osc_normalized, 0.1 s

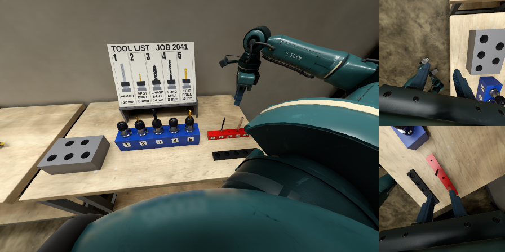R 302 -489 1037, 0 0 -100, 58 -82 0, 33. L 493 266 1052, 0 0 -100, 64 -77 0, 50. Base. Head -40 46. Camera 91 -52 1335, 53 -45 -72, -64 -76 0

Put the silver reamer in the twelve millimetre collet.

[-0.038, -0.059, -0.009, -0.005, 0.003, 0.114, 0.40, 0.000, 0.000, 0.000, 0.000, 0.000, 0.000, 0.09, 0.000, 0.000, 0.000, 0.000, 0.000]
